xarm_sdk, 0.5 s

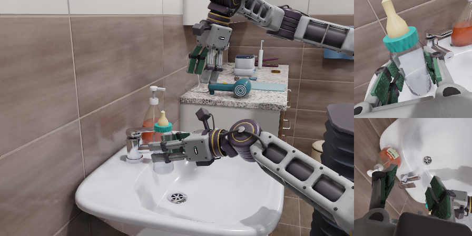R 597 78 1082, 28 0 -96, -69 69 -20, 72. L 644 279 922, 95 -18 -27, -19 -98 0, 49. Camera 365 999 1246, 30 -90 -30, -95 -32 0
right.set_servo_cartesian([596.5, 78.4, 1081.6, -168.2, 10.8, -132.8])
right.set_gripper_position(549)
left.set_servo_cartesian([644.0, 278.9, 922.0, 179.2, -74.4, -10.1])
left.set_gripper_position(371)

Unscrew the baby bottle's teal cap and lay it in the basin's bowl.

right.set_servo_cartesian([574.7, 105.9, 1078.0, -180.0, 7.3, -181.3])
left.set_servo_cartesian([570.8, 189.5, 922.6, 178.9, -74.5, -28.5])
left.set_gripper_position(228)
